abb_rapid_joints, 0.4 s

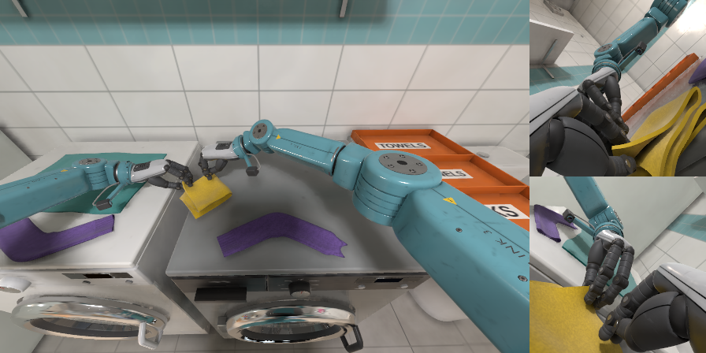R joints 100 -3 -93 45 -44 39 123, 624 170 49, 6 40 -91, 15 90 41, 0, tips 15 59 117, 21 42 122, 6 49 124. L joints 91 56 -93 69 -6 60 78, 600 235 33, 17 -65 -74, -19 72 -67, 1, tips 15 -38 124, 21 -55 125, 4 -54 125. Torso joints 184. Base. Head 0 40. Camera 208 0 395, 76 0 -65, 0 -100 0
T_ROB_R: MoveAbsJ [100.0,-3.4,-92.6,45.0,-43.5,39.1,122.8], vmax, fine, tool0;
T_ROB_R: g_MoveTo 0.0;
T_ROB_R: Set_thumb [15.5,59.2,117.3];
T_ROB_R: Set_index [21.0,41.8,121.8];
T_ROB_R: Set_middle [6.1,49.4,124.4];
T_ROB_L: MoveAbsJ [90.6,56.2,-92.6,69.3,-6.1,59.6,78.3], vmax, fine, tool0;
T_ROB_L: g_MoveTo 1.4;
T_ROB_L: Set_thumb [14.8,-38.2,123.7];
T_ROB_L: Set_index [21.1,-55.3,125.0];
T_ROB_L: Set_middle [3.9,-53.9,125.0];
Set_torso [184.0];
Set_base [0.0,0.0,0.0];
Set_head [0.0,40.2];

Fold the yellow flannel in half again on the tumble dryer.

T_ROB_R: MoveAbsJ [98.7,-4.4,-92.7,44.0,-43.7,38.4,121.8], vmax, fine, tool0;
T_ROB_R: Set_thumb [18.4,72.2,109.3];
T_ROB_R: Set_index [19.0,30.6,115.7];
T_ROB_R: Set_middle [5.3,39.6,119.0];
T_ROB_L: g_MoveTo 0.0;
T_ROB_L: Set_thumb [15.9,-46.1,121.6];
T_ROB_L: Set_index [20.6,-50.9,123.0];
T_ROB_L: Set_middle [4.3,-50.5,124.3];
Set_base [0.0,-0.1,0.0];
Set_head [0.1,40.1];
